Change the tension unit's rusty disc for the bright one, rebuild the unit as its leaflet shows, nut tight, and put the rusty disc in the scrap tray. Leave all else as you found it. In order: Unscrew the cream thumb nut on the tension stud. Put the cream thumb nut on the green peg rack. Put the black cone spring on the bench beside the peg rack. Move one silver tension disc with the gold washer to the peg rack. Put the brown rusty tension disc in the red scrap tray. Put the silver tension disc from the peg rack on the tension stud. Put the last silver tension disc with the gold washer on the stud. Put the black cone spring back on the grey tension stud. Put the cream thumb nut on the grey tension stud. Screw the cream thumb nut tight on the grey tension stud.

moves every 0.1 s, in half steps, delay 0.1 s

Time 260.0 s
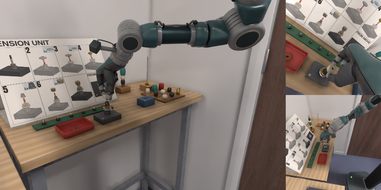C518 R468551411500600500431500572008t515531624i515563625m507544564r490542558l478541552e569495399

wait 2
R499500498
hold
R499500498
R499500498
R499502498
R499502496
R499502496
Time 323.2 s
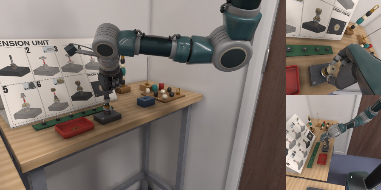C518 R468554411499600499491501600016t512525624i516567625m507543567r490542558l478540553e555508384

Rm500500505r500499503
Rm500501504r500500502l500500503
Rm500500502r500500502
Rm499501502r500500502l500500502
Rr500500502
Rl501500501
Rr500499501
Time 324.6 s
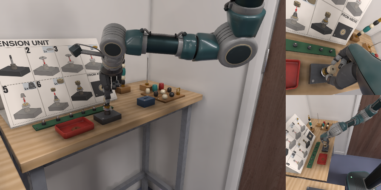C518 R468554411500600499467501594016t514525624i515568625m506544574r490540566l479539559e560506388

R501500496500432500500
R501498496500434500500
R499496496501434502500
R501498496501434502500
R501498498501440502500
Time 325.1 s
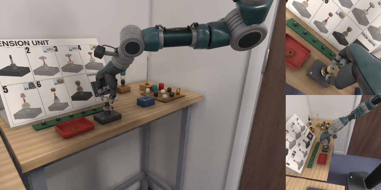C518 R468554411500600499421500561016t514525624i515568625m506544574r490540566l479539559e570495399

R502498499498462501500
hold
hold
R499500496
hold
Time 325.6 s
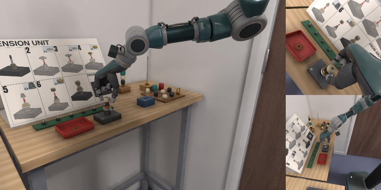C518 R469554411500600499409501542016t514525624i515568625m506544574r490540566l479539559e572488405

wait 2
Rt501502500i500497500
Rt501504500i500496500
Ri500495500
Rt500503500i500495500
Rt500503500i500495500
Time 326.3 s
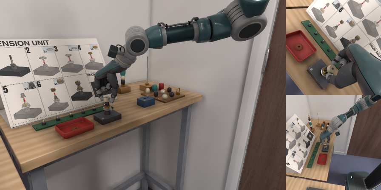C518 R468554411500600499409501542012t515528624i515565625m506544574r490540566l479539559e572489405

Rt500503500i500499500
Rt500501500i500497499
Rt500506498i501492497m500500498r500500499l500500499
Rt501511497i502487496m500500497r500500497l500500497
Rt501511497i502487496
Rt501511497i502487496m500500497r500500497
R501498496m500500497r500500497l501501498
Rm500500497l501501498
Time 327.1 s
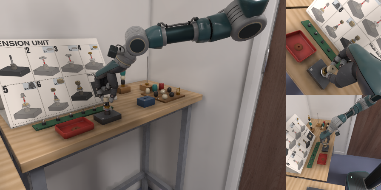C518 R468554411500600499409501542008t515530624i516562625m506544571r490540563l479539557e572489405

Rm500500497r500500497l501501498
Rm500500497r500501497l500500498
hold
Rm500500497r500501497l500500498
hold
Rm500500497r500501498l500501498
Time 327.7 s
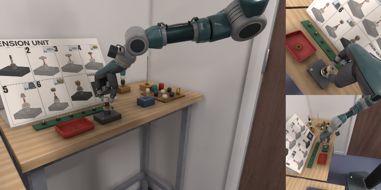C518 R468554411500600499409501542008t515530624i515562625m506544566r490541558l479540553e572489405

hold
hold
Rm500501499r499502499
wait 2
R501498498500502500500
R501498498500510500500
R499498498502518499500
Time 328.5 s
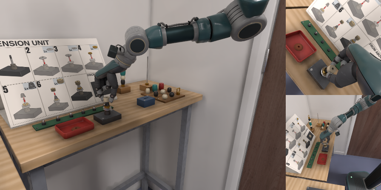C518 R468554411500600499409501542009t515530624i515562625m506545563r490543556l478541551e572489405

R499498496502522499500
R501498498500524500500
R501498498500524500500
R501498498500524500500
R499498498502524499500
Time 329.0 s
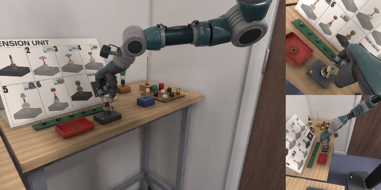C518 R468554411500600498418501558009t513530624i516562625m506545563r490543556l478541551e571493401

R499498498502524499500t505511497
R499498498500522500500
R501498498500516500500
R501498498500512500500
R501498498502510499500t507512497i501489497
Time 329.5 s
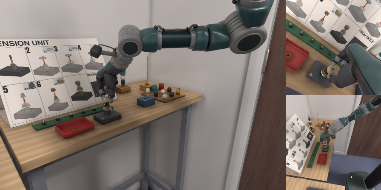C518 R468554411499600499430501572009t512530624i516561625m506545563r490543556l478541551e569498396

R501498498502508499500
R501498498500508500500
R501498498500500500500t509512497
hold
hold
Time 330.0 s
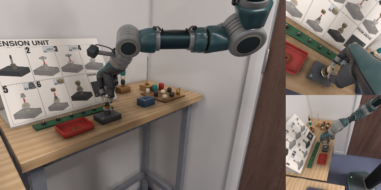C518 R468554411499600499434500575009t512530624i516561625m506545563r490543556l478541551e568499395

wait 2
Rt509511498i501490497
Rt504505499i500496499
Rt500499500i500501500
hold
Rt501498500i500501500
Rt501498500i500502500
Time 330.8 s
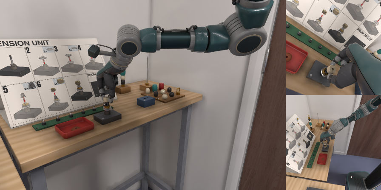C518 R468554411499600499433500575011t512528624i516563626m506545563r490543556l478541551e569498395

Rt501496500i500503500
Rt500497500i500504500
Rt500499500m500499502r500499502l500499502
Rt501500500i499502500m500498506r500498504l500499503
Rt502500501m500498507r501497505
